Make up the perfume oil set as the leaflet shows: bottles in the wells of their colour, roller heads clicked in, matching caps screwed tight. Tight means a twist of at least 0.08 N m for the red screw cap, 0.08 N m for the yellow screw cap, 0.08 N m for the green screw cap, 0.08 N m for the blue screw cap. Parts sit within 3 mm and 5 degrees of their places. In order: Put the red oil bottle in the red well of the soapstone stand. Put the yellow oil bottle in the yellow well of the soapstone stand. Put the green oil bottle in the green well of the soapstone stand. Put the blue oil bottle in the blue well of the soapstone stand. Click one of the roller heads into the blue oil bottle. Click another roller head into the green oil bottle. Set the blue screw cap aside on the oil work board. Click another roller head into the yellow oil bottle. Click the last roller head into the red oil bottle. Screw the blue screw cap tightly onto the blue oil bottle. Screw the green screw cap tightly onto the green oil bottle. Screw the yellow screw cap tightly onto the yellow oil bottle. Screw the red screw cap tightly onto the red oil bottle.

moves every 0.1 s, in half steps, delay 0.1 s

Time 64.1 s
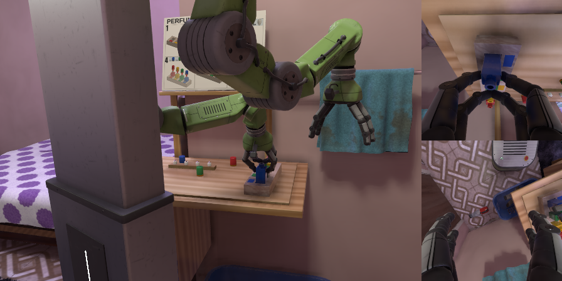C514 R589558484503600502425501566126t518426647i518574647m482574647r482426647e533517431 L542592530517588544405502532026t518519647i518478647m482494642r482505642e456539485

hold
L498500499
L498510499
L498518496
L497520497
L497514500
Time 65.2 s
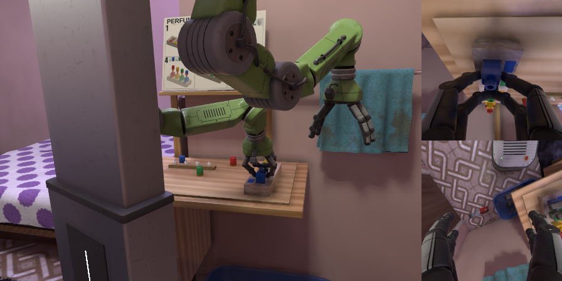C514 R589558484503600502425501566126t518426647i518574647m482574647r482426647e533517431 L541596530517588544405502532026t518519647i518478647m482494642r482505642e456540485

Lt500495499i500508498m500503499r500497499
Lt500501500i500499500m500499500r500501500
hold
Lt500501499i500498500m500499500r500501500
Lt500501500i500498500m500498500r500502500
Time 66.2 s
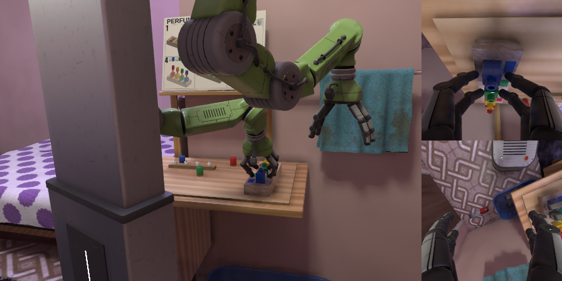C514 R589558484503600502425501566126t518426647i518574647m482574647r482426647e533517431 L541596530517588544405502532045t518530646i518469647m482475646r482525646e456540485

Li500502500r500504501
hold
hold
L497478500
L496454499
L492436506500498500500
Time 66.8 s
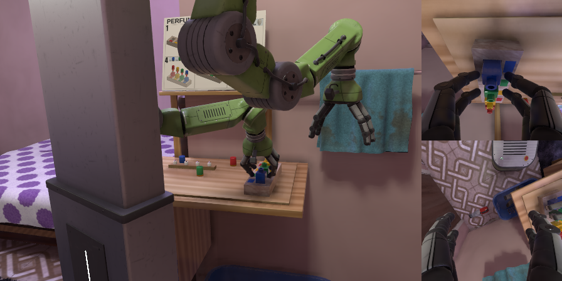C514 R589558484503600502425501566126t518426647i518574647m482574647r482426647e533517431 L541593530517588544405503532042t518529646i518471647m482472646r482528647e456539485

L484434518497496500500
L473452540496494502500
L457478561495490503500
L443500581495486503500
L433512590492484503500t500498500i500503500m500502500r500497500
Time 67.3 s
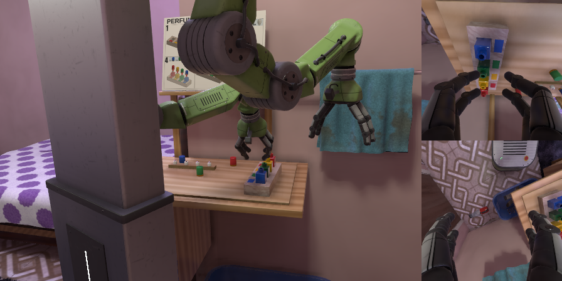C514 R589558484503600502425501566126t518426647i518574647m482574647r482426647e533517431 L535582540514590542404503527042t518529646i518471647m482472646r482528647e455538487

L431520591492484503500t500496500i500505500m500504500r500495500
L434522591493484502500t500496500i500505500r500495500
L434524591493484502500t500496500i500504500m500504500r500496500
L433526593492484503500t501500500i500501500m500500501r500499500
L433522593492484503500t500493499i500511497m500510498r500489497
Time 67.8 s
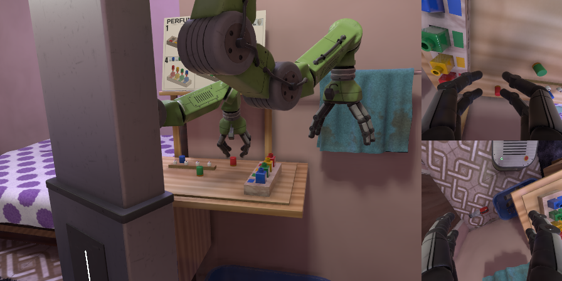C514 R589558484503600502425501566126t518426647i518574647m482574647r482426647e533517431 L520587562507593536401502515033t518525646i518476647m482476646r482523647e456538491

L434520591493484502500t500499500i500501500m500501500r500499500
L434520588493484502500t500496499i500507498m500507498r500493498
L435518587492484501500t500501501i500496501m500497501r500504501
L442520579494486500500m500498501
L454520566494488500500
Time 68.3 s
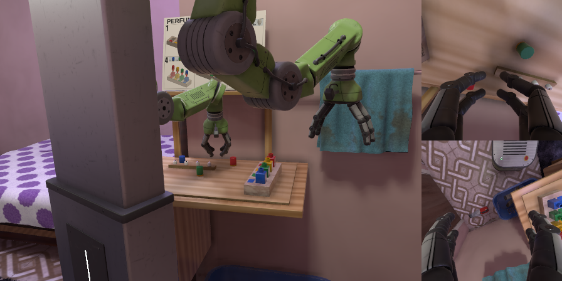C514 R589558484503600502425501566126t518426647i518574647m482574647r482426647e533517431 L504593586501596529400501500023t518521646i518482645m482481645r482517645e460536505

L469524545497492500500
L482522527500496500500
L492516509500498500500
hold
L500498497
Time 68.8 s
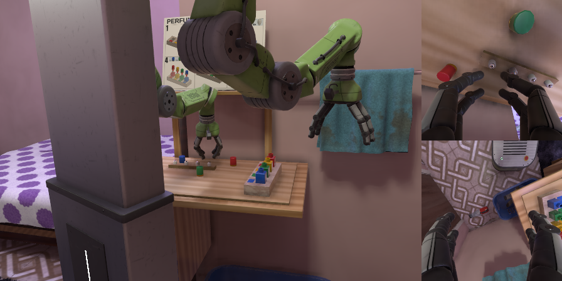C514 R589558484503600502425501566126t518426647i518574647m482574647r482426647e533517431 L497599597500597526400501494028t518522647i518478646m482479646r482521646e461533514

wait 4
L500498497
hold
L500498497
hold
hold
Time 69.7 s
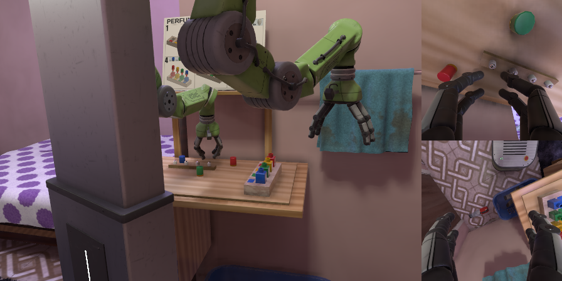C514 R589558484503600502425501566126t518426647i518574647m482574647r482426647e533517431 L497599597500597526400501494028t518522647i518478646m482479646r482521646e461533513

L500512494502500501500
L502526491
L501530493
L500520497500500500500
L497512497
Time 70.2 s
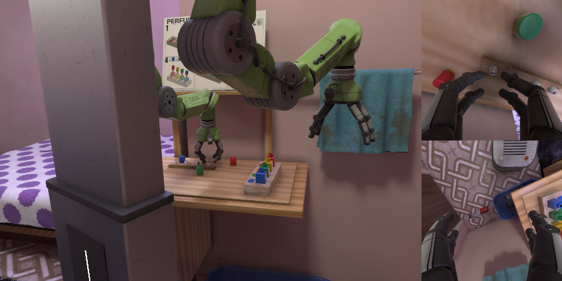C514 R589558484503600502425501566126t518426647i518574647m482574647r482426647e533517431 L497605596499597526400500494028t518522647i518478646m482479646r482521646e461533513

hold
hold
Lt500497500i500502500m500502500r500498500
Lt500495500i500504500m500505500r500496500
Lt500495500
Lt500495500i500504500m500505500r500496500
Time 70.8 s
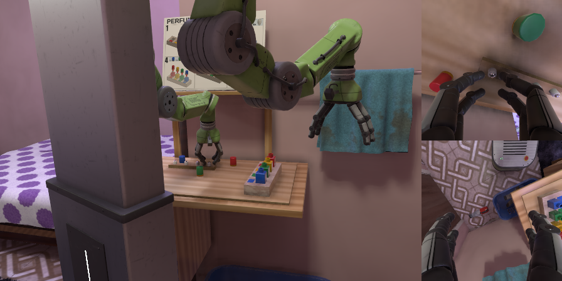C514 R589558484503600502425501566126t518426647i518574647m482574647r482426647e533517431 L497605596499597526400500494021t518518647i518481646m482482646r482519646e461533513

Lt500495500i500504500m500505500r500496500
Lt500495500i500504500m500505500r500496500
Lt500495500i500504500m500505500r500496500
Lt500500499i500501500m500504500r500496500
Lt500500499i500499500r500496500
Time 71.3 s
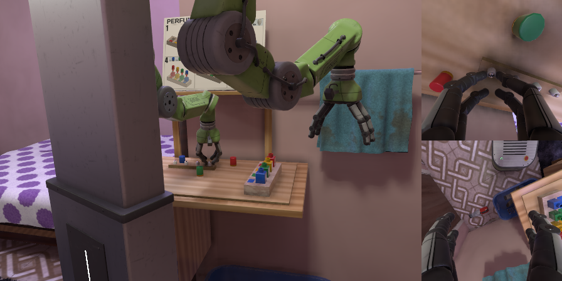C514 R589558484503600502425501566126t518426647i518574647m482574647r482426647e533517431 L497605596499597526400500494013t518513647i518484647m482489647r482513646e461533513

L501500498t500493497i500508497m500507497r500494498
Lt500482493i500522490m500520490r500481491
Lt500474487i500534481m500530481r500471482
Lt500473485i500535479m500528481r500472481
Lt500476487i500533482m500525484r500475484
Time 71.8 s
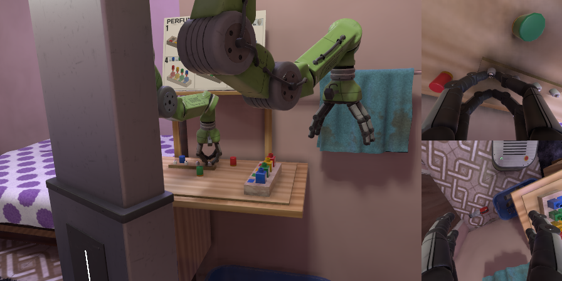C514 R589558484503600502425501566126t518426647i518574647m482574647r482426647e533517431 L497605596499597526400500494008t518511646i518486646m482496643r482506644e461533513

Lt500478488i500531483m500523486r500477486
Lt500479489i500529485m500522487r500478488
Li500528485m500521487r500479488
L500496497t500480490i500527486m500520488r500480489
L500484497
L504474493m500519489r500481489
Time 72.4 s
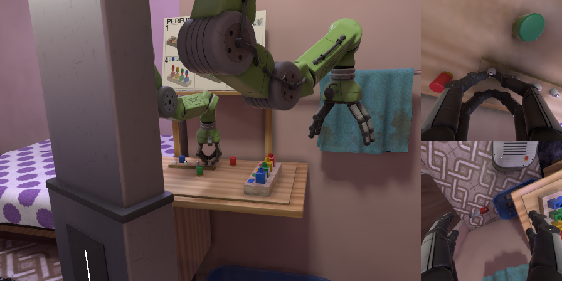C514 R589558484503600502425501566126t518426647i518574647m482574647r482426647e533517431 L497604596499597526400500494009t518511646i518486646m482496643r482506644e461534513

L515470476500502500500
L530472457i500526487
L547470437500502500500
L560468419500502500500
L563466409500504500500
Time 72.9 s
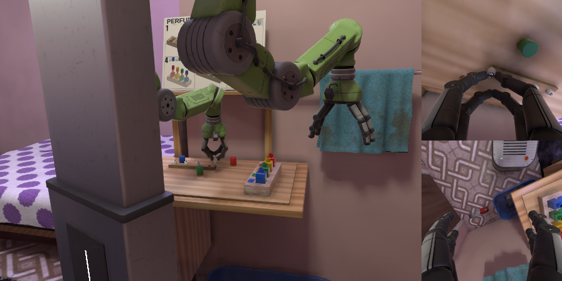C514 R589558484503600502425501566126t518426647i518574647m482574647r482426647e533517431 L506596584499596526400500496009t518511646i518486646m482496643r482506644e461535505

L561466405500504500500
L563468403499504502500
L567470402497504500500
L568472403498504499500
L566474403498504499500
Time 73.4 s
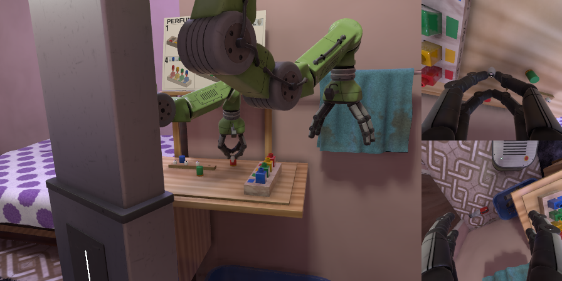C514 R589558484503600502425501566126t518426647i518574647m482574647r482426647e533517431 L522588559500596527400500499009t518511646i518486646m482496643r482506644e461536495

L566474403
L563476403497504500500
L558478415m500518490r500482490
L548482430500504500500i499526488
L536492446t501481491i499526488
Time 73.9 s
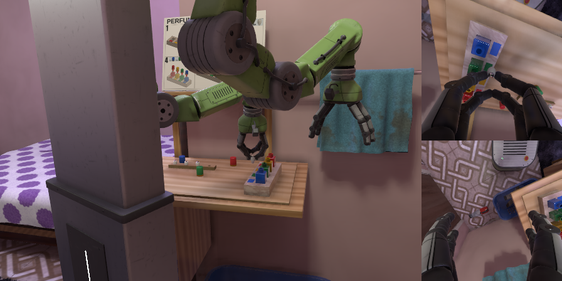C514 R589558484503600502425501566126t518426647i518574647m482574647r482426647e533517431 L537583536501596527400500502009t518511646i518486646m482496644r482506644e466535491

L524500463498502499500i499526488
L511504481
Lt500482491i499525488m500517490
Lt500483491i499524488m500517491r500483491
hold
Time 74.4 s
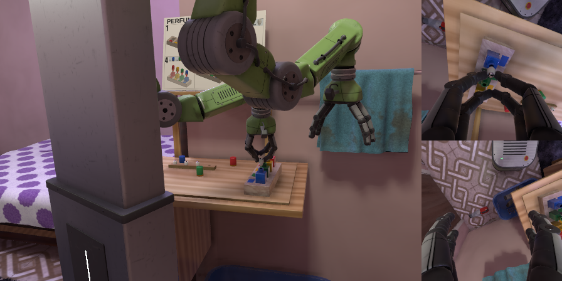C514 R589558484503600502425501566126t518426647i518574647m482574647r482426647e533517431 L541583531501596526400500503009t519510646i518486646m482496644r482506644e468535490

Lt500483492i499524489m500516492r500484492
Li499524489m500516491
hold
Li499523490
hold
Lt500484492i499522490m500515492r500485492
L496498499
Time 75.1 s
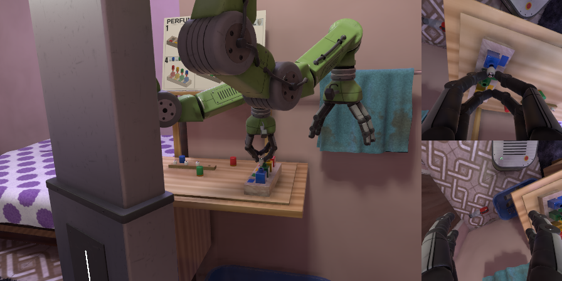C514 R589558484503600502425501566126t518426647i518574647m482574647r482426647e533517431 L540583531501597526400501503009t519510646i518486646m482496644r482507644e468535490

hold
hold
hold
L497504503
L498508506
L496510505
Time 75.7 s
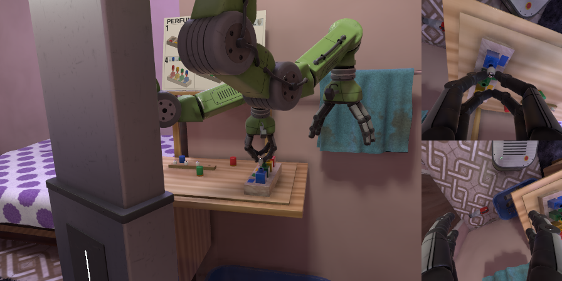C514 R589558484503600502425501566126t518426647i518574647m482574647r482426647e533517431 L540584531501597526400500503009t519510646i518486646m482496644r482507644e467535490

L497508503
L497508500
L498508499
L498508499
L498508499
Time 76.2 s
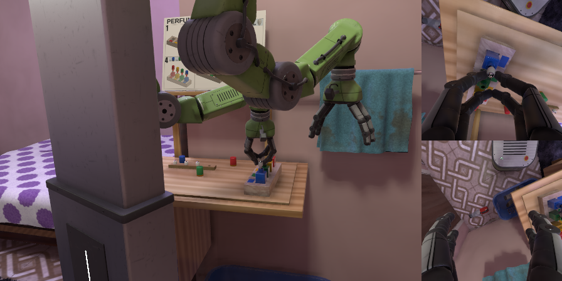C514 R589558484503600502425501566126t518426647i518574647m482574647r482426647e533517431 L540586532501596526400501503009t519510646i518486646m482496644r482507644e467535490

L498508499
Li500524489
Lt500484492m500516491r500484491
Li500525488
hold
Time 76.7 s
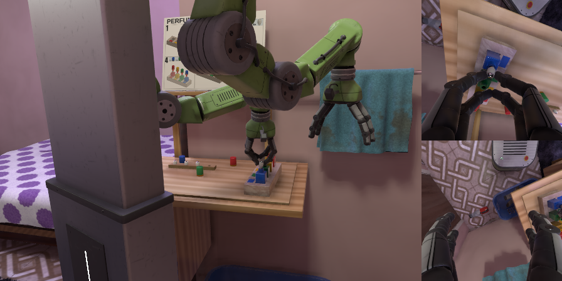C514 R589558484503600502425501566126t518426647i518574647m482574647r482426647e533517431 L540586532502597526400501503009t518510646i518485646m482496644r482506644e467535490

L497500497t500483492m500517490r500483491
L497496497
L498494499t500486494i500522490m500514493r500486493
L500496497t500491496i500514494m500506497r500494497
L500500497t500493497i500511496m500504498r500496498
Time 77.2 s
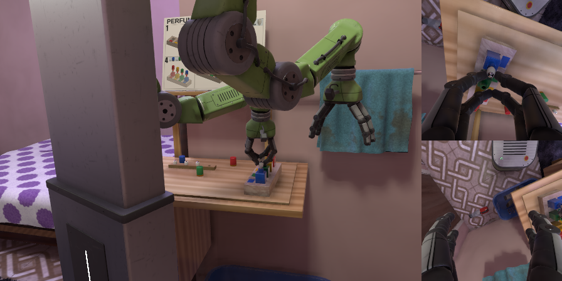C514 R589558484503600502425501566126t518426647i518574647m482574647r482426647e533517431 L541586532501597526400501503009t518511646i518486646m482496644r482507644e467535490

L498504496m500504498r500496498
L497506497
L497506497t500492497
L498506499t500490495i500515494m500507496r500492496
L498504499t500488495i500517493m500510495r500490495
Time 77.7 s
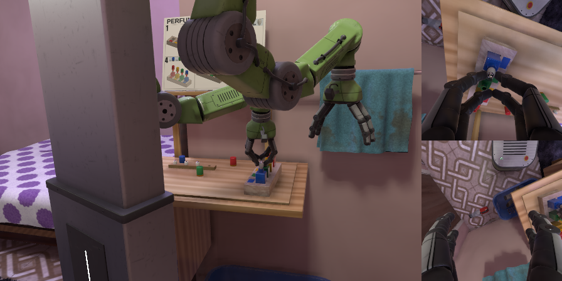C514 R589558484503600502425501566126t518426647i518574647m482574647r482426647e533517431 L541587531501597526400501503010t518511646i518485646m482495644r482507644e468535490

Lt500486494i500520491m500512494r500487494
Lt501483492i500524488m500516491r500483491
Lt501480490i500528486m500520489r500480489
L498508499
L498514499t500481490m500519489
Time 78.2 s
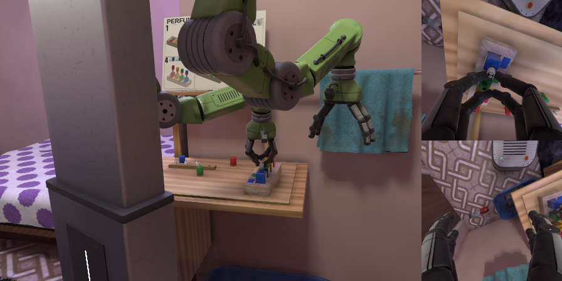C514 R589558484503600502425501566126t518426647i518574647m482574647r482426647e533517431 L541587531501597526400501503008t518510646i518486646m482496643r482507644e468535490

L497518500t500482491i500527487r500481490
L496520499
L496520499
L497518500
hold
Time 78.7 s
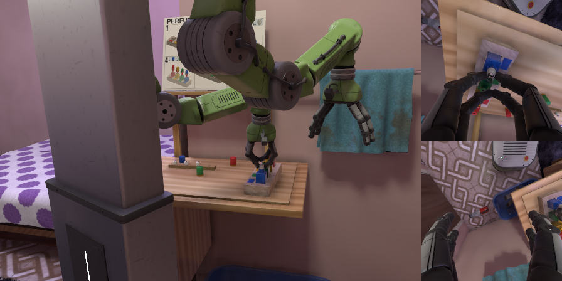C514 R589558484503600502425501566126t518426647i518574647m482574647r482426647e533517431 L541589532502597526400501503008t518510646i518487645m482496643r482507644e468536491

Lt501480490i500527487m500520488r500480489
L497514497i500528486r500479488
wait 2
L497502497
L497494497t500484492i500522490m500516491r500483491
L497494497t500495498i500508498m500506498r500494498
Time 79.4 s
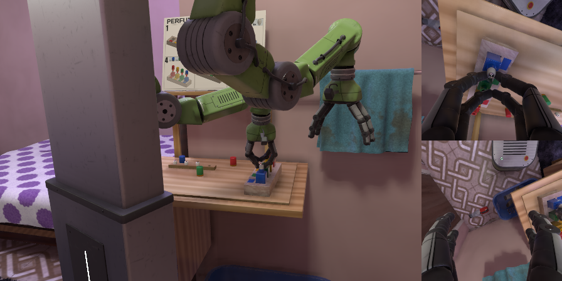C514 R589558484503600502425501566126t518426647i518574647m482574647r482426647e533517431 L541589532501597526400501503008t518510646i518486645m482496643r482507644e468536491

Lt500501500i500501500m500499500r500501500
L497496497t500501500i500499500m500499500r500501500
Lt500501499i500499499m500499499r500501499
Lt500501499i500498499m500498499r500502499
Lt500505500i500495500m500492501r500506501
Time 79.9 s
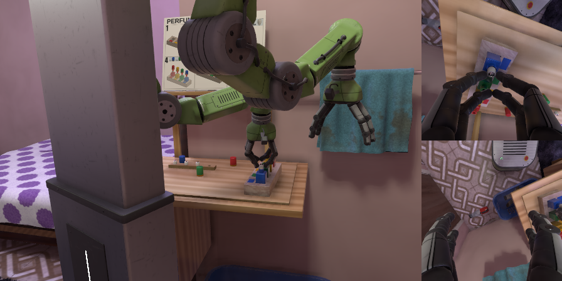C514 R589558484503600502425501566126t518426647i518574647m482574647r482426647e533517431 L541588531501597526400501503014t518514646i518484646m482494643r482509644e467536490

Lt500507500i500492500m500488502r500509502
Li500494500m500489502r500509502
Li500498501m500492502
Li500501501r500504501
hold
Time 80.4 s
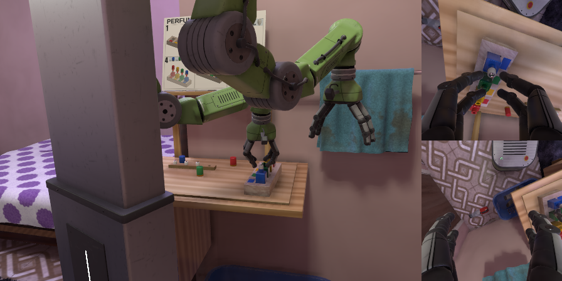C514 R589558484503600502425501566126t518426647i518574647m482574647r482426647e533517431 L541588531501597526400501503027t518521646i518478647m482480646r482520646e467536490

hold
L493484505m500499500
L487472512
L471474533500498500500
L454486553
L436500574500498500500
